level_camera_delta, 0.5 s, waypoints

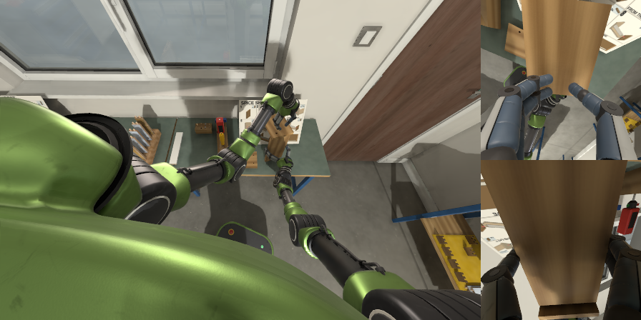R 218 824 528, -33 -2 94, -94 0 -33, 116, tips 0 -67 147, 12 66 147, -12 66 147. L 216 636 540, 0 100 -2, 94 1 33, 24, tips 0 21 145, 12 -20 146, -12 -20 146. Base. Camera 955, 0 88 47, 100 0 0

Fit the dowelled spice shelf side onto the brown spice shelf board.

R500501499500500500485t500543503i500459501m500458501 L519498500500500500504t500502501i500499500m500498501 B500500500
